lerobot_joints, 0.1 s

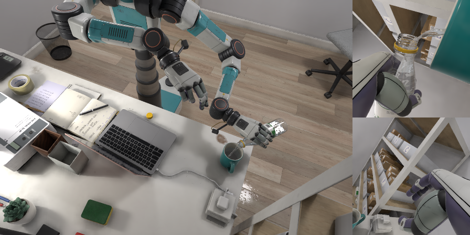R joints 104 -21 -87 75 -133 42 -119, 420 445 350, 20 46 -87, 45 74 49, 42, tips 15 19 122, 23 76 123, 6 77 123, -9 32 78, -18 32 70. L joints -26 48 23 105 -35 -71 62, 325 709 109, -8 82 -57, -56 -51 -65, 16, tips 19 -34 118, 20 -65 121, 5 -64 121, -12 -72 119, -28 -79 107. Torso joints 352. Camera 842 544 898, -52 -21 -83, -40 92 2
{"right_j1.pos": 103.8, "right_j2.pos": -20.8, "right_j3.pos": -86.7, "right_j4.pos": 75.2, "right_j5.pos": -132.7, "right_j6.pos": 42.1, "right_j7.pos": -119.0, "right_grip.pos": 45, "right_thumb_x.pos": 14.7, "right_thumb_y.pos": 19.2, "right_thumb_z.pos": 121.9, "right_index_x.pos": 23.4, "right_index_y.pos": 75.8, "right_index_z.pos": 123.2, "right_middle_x.pos": 6.2, "right_middle_y.pos": 76.5, "right_middle_z.pos": 122.7, "right_ring_x.pos": -9.0, "right_ring_y.pos": 31.7, "right_ring_z.pos": 78.1, "right_little_x.pos": -18.4, "right_little_y.pos": 31.9, "right_little_z.pos": 70.1, "left_j1.pos": -25.9, "left_j2.pos": 47.9, "left_j3.pos": 23.4, "left_j4.pos": 105.4, "left_j5.pos": -35.4, "left_j6.pos": -70.8, "left_j7.pos": 62.3, "left_grip.pos": 17, "left_thumb_x.pos": 18.7, "left_thumb_y.pos": -33.6, "left_thumb_z.pos": 118.4, "left_index_x.pos": 20.2, "left_index_y.pos": -64.9, "left_index_z.pos": 120.8, "left_middle_x.pos": 5.0, "left_middle_y.pos": -63.6, "left_middle_z.pos": 120.8, "left_ring_x.pos": -12.0, "left_ring_y.pos": -72.2, "left_ring_z.pos": 119.1, "left_little_x.pos": -28.3, "left_little_y.pos": -79.1, "left_little_z.pos": 107.0, "t1.pos": 352.4}

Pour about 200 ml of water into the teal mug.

{"right_j1.pos": 103.8, "right_j2.pos": -20.7, "right_j3.pos": -86.7, "right_j4.pos": 75.3, "right_j5.pos": -132.7, "right_j6.pos": 42.1, "right_j7.pos": -118.9, "right_grip.pos": 45, "right_thumb_x.pos": 14.8, "right_thumb_y.pos": 19.0, "right_thumb_z.pos": 121.9, "right_index_x.pos": 23.4, "right_index_y.pos": 76.0, "right_index_z.pos": 123.2, "right_middle_x.pos": 6.2, "right_middle_y.pos": 76.5, "right_middle_z.pos": 122.7, "right_ring_x.pos": -9.1, "right_ring_y.pos": 31.6, "right_ring_z.pos": 77.6, "right_little_x.pos": -18.1, "right_little_y.pos": 32.0, "right_little_z.pos": 70.6, "left_j1.pos": -25.8, "left_j2.pos": 48.0, "left_j3.pos": 23.4, "left_j4.pos": 105.6, "left_j5.pos": -35.3, "left_j6.pos": -71.0, "left_j7.pos": 62.0, "left_grip.pos": 1, "left_thumb_x.pos": 20.6, "left_thumb_y.pos": -68.6, "left_thumb_z.pos": 100.0, "left_index_x.pos": 19.9, "left_index_y.pos": -52.8, "left_index_z.pos": 118.1, "left_middle_x.pos": 4.9, "left_middle_y.pos": -55.6, "left_middle_z.pos": 117.8, "left_ring_x.pos": -11.6, "left_ring_y.pos": -67.1, "left_ring_z.pos": 118.2, "left_little_x.pos": -27.7, "left_little_y.pos": -77.1, "left_little_z.pos": 106.7, "t1.pos": 352.4}
